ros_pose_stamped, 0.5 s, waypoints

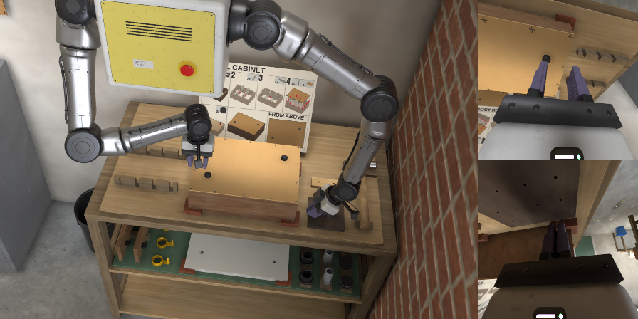R -22 -465 61, 0 50 -87, -100 0 0, 3. L -10 -76 228, 0 0 -100, 0 100 0, 36. Base. Camera -1106 -268 1416, 69 4 -73, 11 -99 5
right_pose: {position: {x: -0.0222, y: -0.4650, z: 0.0614}, orientation: {x: -0.681, y: 0.685, z: 0.183, w: 0.183}}
right_gripper: {position: 0.0026}
left_pose: {position: {x: -0.0103, y: -0.0764, z: 0.2284}, orientation: {x: -0.001, y: -1.000, z: 0.002, w: 0.002}}
left_gripper: {position: 0.0363}
base: {forward: 0.0000, left: 0.0000, turn_left: 0.000}

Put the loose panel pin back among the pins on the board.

right_pose: {position: {x: 0.0270, y: -0.4781, z: 0.0615}, orientation: {x: -0.681, y: 0.684, z: 0.183, w: 0.183}}
right_gripper: {position: 0.0050}
left_pose: {position: {x: -0.0101, y: -0.0767, z: 0.2284}, orientation: {x: -0.001, y: -1.000, z: 0.002, w: 0.002}}
base: {forward: 0.0000, left: 0.0001, turn_left: 0.000}
